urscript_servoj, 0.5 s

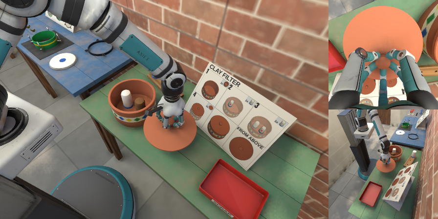R joints 47 38 102 0 40 -52, 428 -389 159, 0 1 -100, 100 9 0, 29, tips 0 -25 146, 23 -7 147, 12 18 146, -13 17 146, -22 -7 146. Torso joints 755. Base. Camera 14 -578 805, 55 29 -78, 47 -89 0
servoj([0.8146, 0.6598, 1.7868, 0.0030, 0.7019, -0.9038])
rq_move(208)
set_thumb([0.000, -0.025, 0.146])
set_index([0.023, -0.007, 0.147])
set_middle([0.012, 0.018, 0.146])
set_ring([-0.013, 0.017, 0.146])
set_little([-0.022, -0.007, 0.146])
set_torso([0.755])
set_base([0.000, 0.000, 0.0000])

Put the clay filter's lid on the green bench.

servoj([0.8130, 0.8387, 1.7508, -0.0033, 0.5533, -0.8967])
rq_move(232)
set_thumb([0.000, -0.001, 0.132])
set_index([-0.013, 0.004, 0.121])
set_middle([-0.007, -0.009, 0.123])
set_ring([0.009, -0.009, 0.122])
set_little([0.013, 0.001, 0.122])
